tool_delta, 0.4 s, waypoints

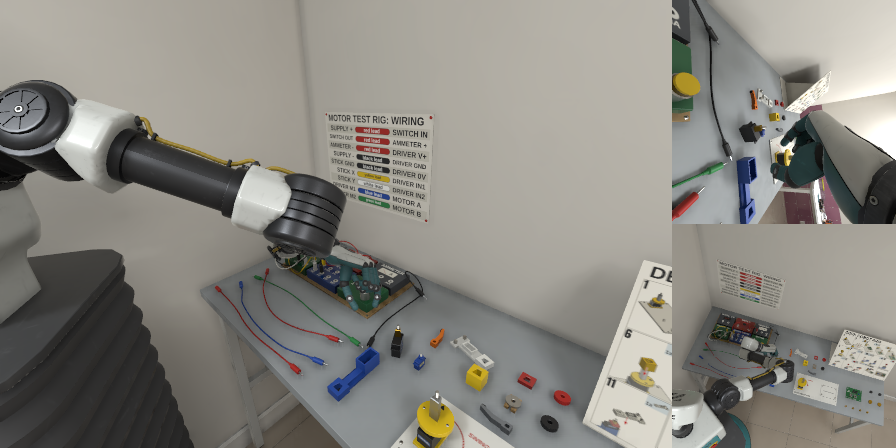R 32 456 585, 11 81 -57, 99 -16 -4, 17, tips 15 24 124, 15 69 126, 6 44 74, -10 40 66, -21 39 60. Base. Camera 580, -3 41 91, 100 7 0

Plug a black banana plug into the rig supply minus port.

R524500537536505523501i500500500m500500500r500500500l500500500 B500500500
